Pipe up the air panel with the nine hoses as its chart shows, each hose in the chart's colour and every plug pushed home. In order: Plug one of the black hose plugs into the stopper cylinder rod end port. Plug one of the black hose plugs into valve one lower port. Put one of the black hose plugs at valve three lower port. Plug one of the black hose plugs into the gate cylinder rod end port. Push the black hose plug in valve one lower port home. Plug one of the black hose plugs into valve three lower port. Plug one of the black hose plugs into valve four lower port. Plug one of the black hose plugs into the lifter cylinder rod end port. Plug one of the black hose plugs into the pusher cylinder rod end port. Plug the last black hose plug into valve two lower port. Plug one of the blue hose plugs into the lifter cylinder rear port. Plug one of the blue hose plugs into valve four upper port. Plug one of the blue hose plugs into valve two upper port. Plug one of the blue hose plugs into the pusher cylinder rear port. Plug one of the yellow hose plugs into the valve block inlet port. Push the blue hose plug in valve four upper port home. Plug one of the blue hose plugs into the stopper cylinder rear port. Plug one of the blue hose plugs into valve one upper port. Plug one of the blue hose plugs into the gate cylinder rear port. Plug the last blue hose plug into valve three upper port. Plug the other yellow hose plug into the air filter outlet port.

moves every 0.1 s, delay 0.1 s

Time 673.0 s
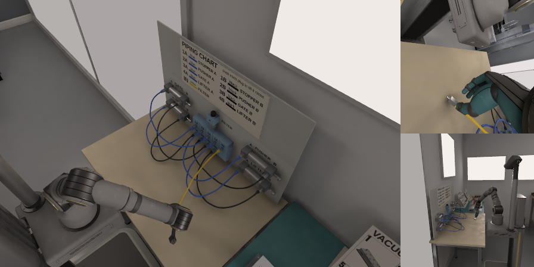C549 R472752372523593530415504553021t513523604i517556605m503556605e424658346

hold
R500501501498500499500e499501497
R500503502497499498500
R500505503494499496500e495498497
R500506505492499494500
R500507506490500493500e493495500
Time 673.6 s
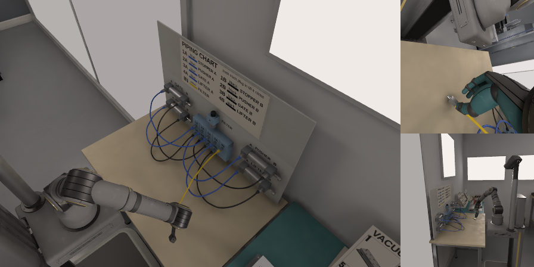C549 R472753372526593526415509552021t513523604i518556605m503556605e423658346

R500508506489500493500
R501508506490500493500
R501509505492500494500
R502509505495500496500
R503509503
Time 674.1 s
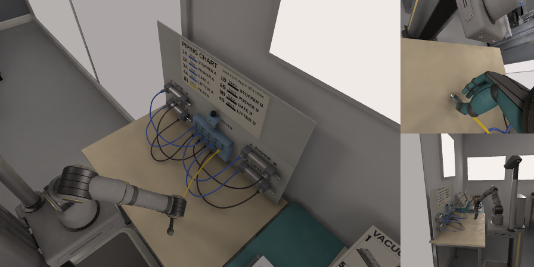C549 R473756374534593514416523550021t513523604i517556605m503556605e421656348

R503509502
R503509501499500500500
R503507501
R503505501
R502503501
